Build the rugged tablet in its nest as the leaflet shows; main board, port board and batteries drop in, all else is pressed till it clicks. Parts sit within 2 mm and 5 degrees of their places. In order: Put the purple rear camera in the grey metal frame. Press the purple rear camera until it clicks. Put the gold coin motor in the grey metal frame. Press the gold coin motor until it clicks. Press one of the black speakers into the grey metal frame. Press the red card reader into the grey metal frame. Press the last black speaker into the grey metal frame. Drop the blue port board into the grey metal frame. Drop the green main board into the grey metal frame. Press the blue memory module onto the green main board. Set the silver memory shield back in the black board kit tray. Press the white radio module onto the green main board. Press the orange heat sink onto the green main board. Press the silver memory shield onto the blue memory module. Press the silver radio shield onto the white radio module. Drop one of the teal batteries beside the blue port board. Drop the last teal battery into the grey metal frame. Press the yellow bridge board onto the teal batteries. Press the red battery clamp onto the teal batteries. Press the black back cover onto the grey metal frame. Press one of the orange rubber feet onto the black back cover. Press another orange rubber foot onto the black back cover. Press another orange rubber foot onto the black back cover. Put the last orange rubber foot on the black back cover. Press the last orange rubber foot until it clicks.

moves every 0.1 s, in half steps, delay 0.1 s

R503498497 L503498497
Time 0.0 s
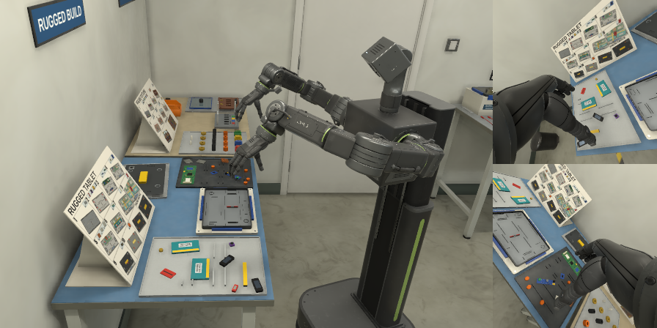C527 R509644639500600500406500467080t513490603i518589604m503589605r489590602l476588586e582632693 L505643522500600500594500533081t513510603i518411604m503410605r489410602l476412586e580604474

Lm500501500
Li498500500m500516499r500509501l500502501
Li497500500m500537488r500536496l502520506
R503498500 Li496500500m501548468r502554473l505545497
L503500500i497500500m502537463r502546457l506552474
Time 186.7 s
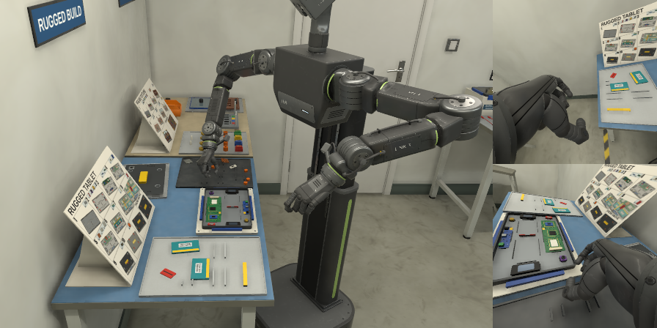C527 R472702620534590471435500424016t514519591i514559592m505536562r492534555l482533549e490608695 L538641466483595526585500553030t513490591i513431592m505463562r492467556l482468549e636582486

R492500580499550498500
R491502591499556498500
R488502607499564498500
R487502618496570498500
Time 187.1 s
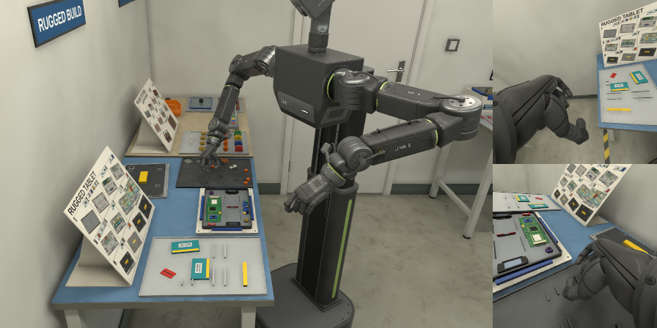C527 R470702632526589462417500445016t514519591i514559592m505536562r492534555l482533550e505608703 L538641466483595526585500553030t513490591i513431592m505463562r492467556l482468549e636582486

R488502625496574498500
R491502626497576500500
R494502623497578500500
R494504620496578501500
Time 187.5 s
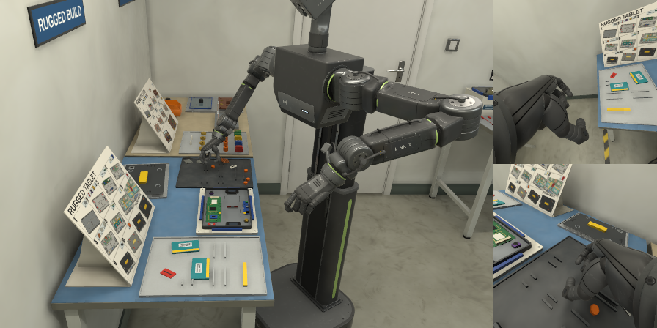C527 R467702650510588453402500481016t514519591i514559592m505536562r492534555l482533550e525610706 L538641466483595526585500553030t513490591i513431592m505463562r492467556l482468549e636582486

R497506618496578501500e615522487
R495508612496574501500e595522483
R496510600496568501500e571520482
R494516583494558502500e553524482
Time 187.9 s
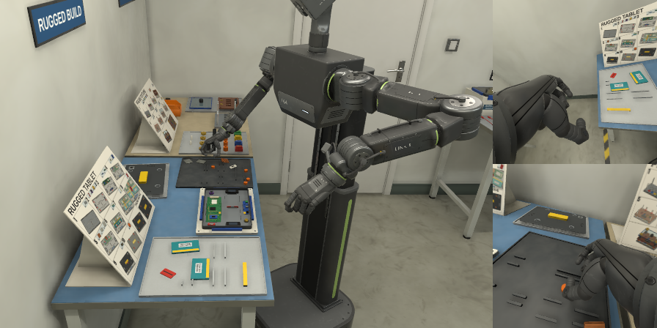C527 R466703667491587451402500519016t514519591i514559592m505536562r492534555l482533550e541613705 L538640466483595526585500553030t513490591i513431592m505463562r492467556l482468549e636582486

R496522564497544503500e539528481
R498524538497530503500
R498522520
R501516507
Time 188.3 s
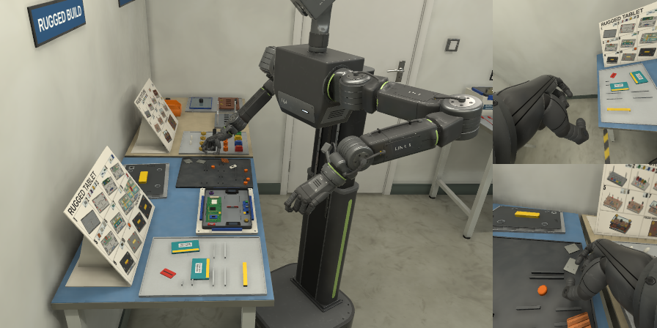C527 R465706676480586452408500538016t514519591i514559592m505536562r492534555l482533550e546617702 L538640466483595526585500553030t513490591i513431592m505463562r492467556l482468549e636582486

hold
hold
hold
hold
R500488500t499497500i499504500
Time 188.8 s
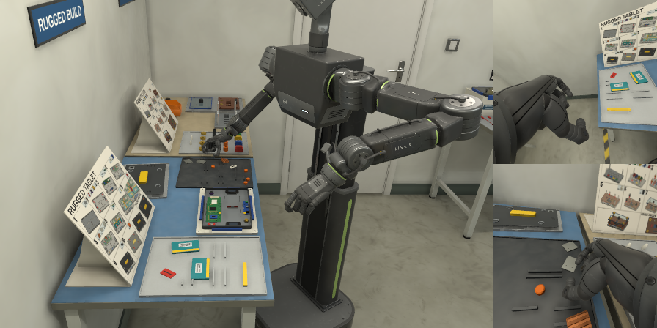C527 R465707676480586453408500539016t514519591i514559592m505536562r492534555l482533550e546618701 L538641466483595526585500553030t513490591i513431592m505463562r492467556l482468549e636582486

R498476501500496500500t499495500i499505500
R488466505502486499500
R481468505500478500500
R480478504t500499500
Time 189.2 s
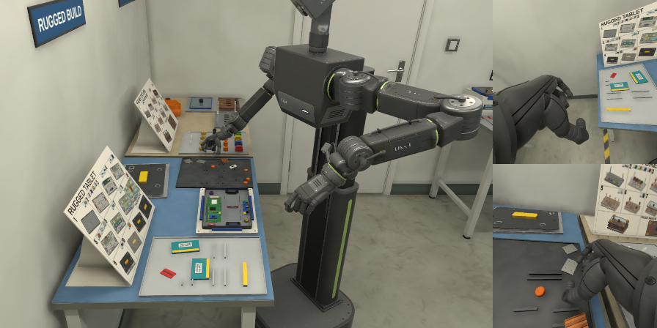C527 R464703676482586452406500534023t513514591i513564592m505536562r492534555l482533550e544614704 L538641466483595526585500553030t513490591i513431592m505463562r492467556l482468549e636582486

hold
hold
R498498501500498500500
hold
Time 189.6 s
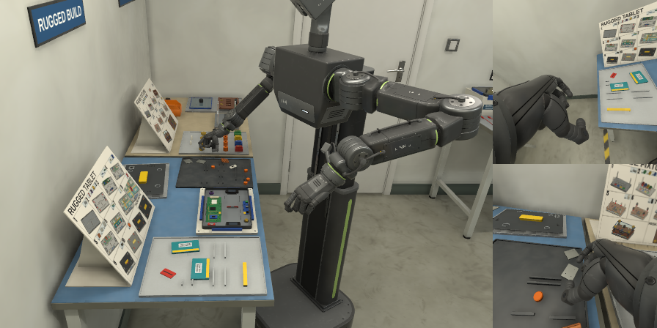C527 R462702676485586451404500530023t513514591i513564592m505536562r492534555l482533550e543613704 L538641466483595526585500553030t513490591i513431592m505463562r492467556l482468549e636582486

hold
R496502501500496500500
R492504499500490500500
R484504500500482500500
R477506498500476500500
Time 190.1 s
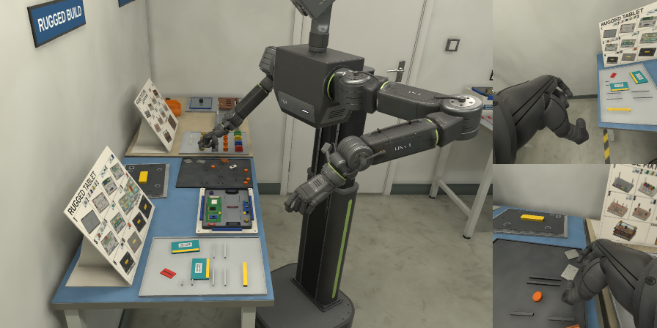C527 R461702676487586450403500526023t513514591i513564592m505536562r492534555l482533550e541614704 L538641466483595526585500553030t513490591i513431592m505463562r492467556l482468549e636582486

R468506496500466500500e471526493
R459510495500458500500
R456512495500452500500
R455512496502450499500
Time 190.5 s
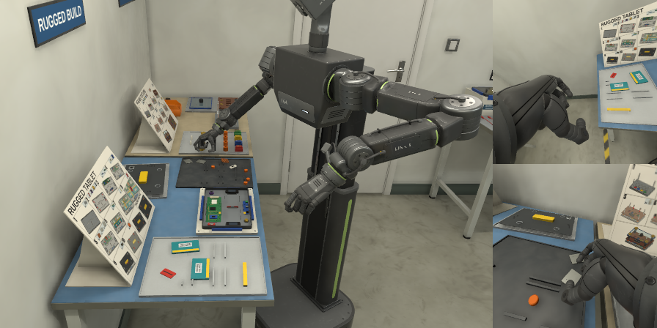C527 R456704676496586448400499506023t513514591i513564592m505536562r492534555l482533550e536619703 L538641466483595526585500553030t513490591i513431592m505463562r492467556l482468549e636582486

R454512495502448499500
R451512494502448499500
R452512493500446500500
R451510494500446500500
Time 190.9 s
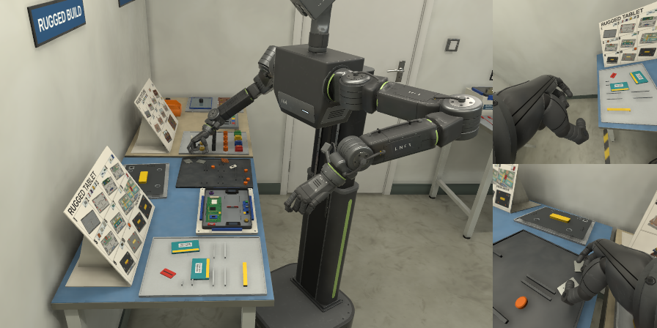C527 R450706675511586450402500478023t513514591i513564592m505536562r492534555l482533550e525625700 L538640466483595526585500553030t513490591i513431592m505463562r492467556l482468549e636582486

R452510493500446500500
R454512495502450499500
R461518497502456499500
R467528499501466502500
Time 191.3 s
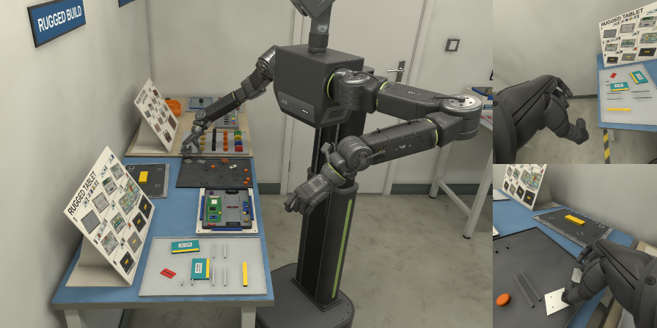C527 R443708674525586454412500453023t513514591i513564592m505536562r492534555l482533550e510629693 L538640466483595526585500553030t513490591i513431592m505463562r492467556l482468549e636582486

R480534498501478502500
R492536499
R499530498
R502524499
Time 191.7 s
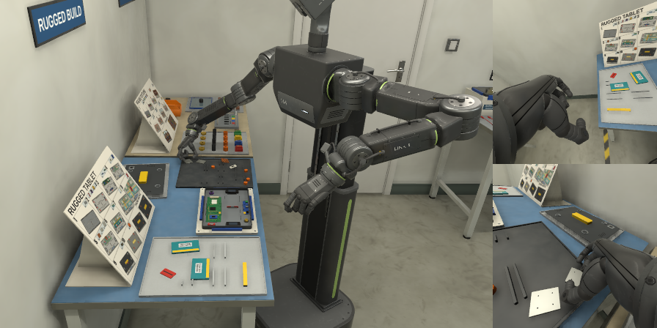C527 R440713674528586457417500445023t513514591i513564592m505536562r492534555l482533550e501634686 L538641466483595526585500553030t513490591i513431592m505463562r492467556l482468549e636582486

hold
R501510502
hold
hold
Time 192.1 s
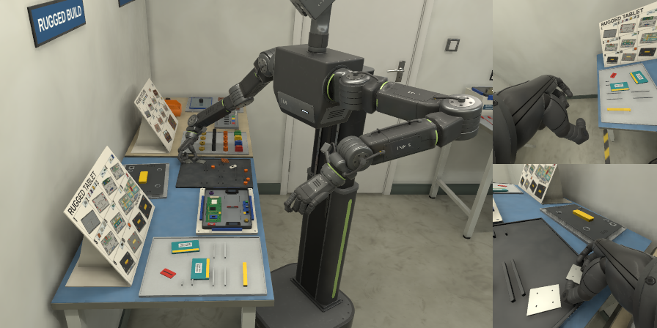C527 R441716673528586457417500444023t513514591i513564592m505536562r492534555l482533550e500635684 L538641466483595526585500553030t513490591i513431592m505463562r492467556l482468549e636582486

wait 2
R500500500
R500502500t500503500i500497500
Rt501505500i501495500
Ri501495500
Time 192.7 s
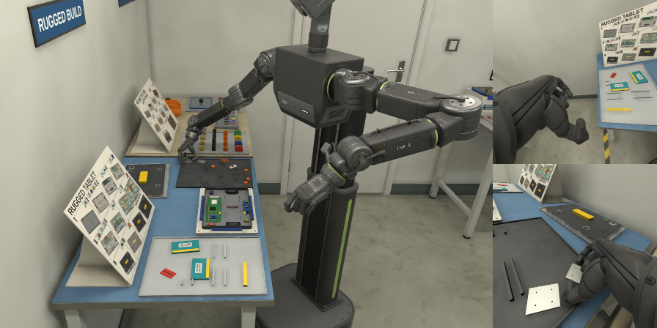C527 R440716673528586457417500444020t513516591i514562592m505536562r492534555l482533550e499635684 L538641466483595526585500553030t513490591i513431592m505463562r492467556l482468549e636582486

Ri501495500
Ri500495500
Rt500498500i500499500
Rt499500499i500497499m500500499r500500499
Rt500503499i501496498m500500497r500500497l500500498
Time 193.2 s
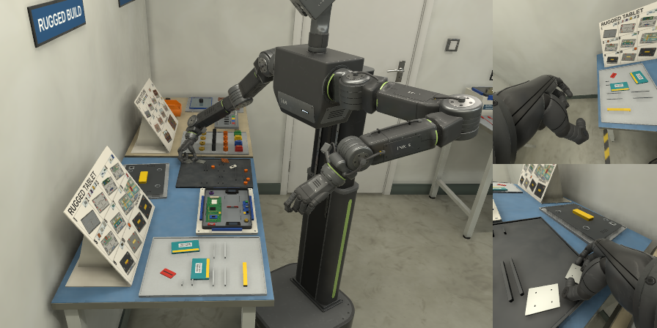C527 R440716673528586457417500444017t514517591i514558592m505536562r492534555l482533550e499635683 L538641466483595526585500553030t513490591i513431592m505463562r492467556l482468549e636582486

Rt500503499l501500498
Rt500504499i501495498m500500497
Rt500503499i501495499m500500497r500500498l501500498
Rt499501499i500496499r500500498
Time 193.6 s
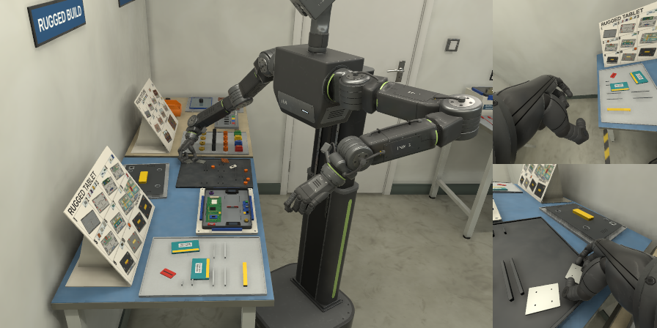C527 R440716674528586457417500444016t514518591i515558592m505536558r492534552l483533547e499635684 L538641466483595526585500553030t513490591i513431592m505463562r492467556l482468549e636582486

hold
Rr499501499
Rt500502499
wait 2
R500496500
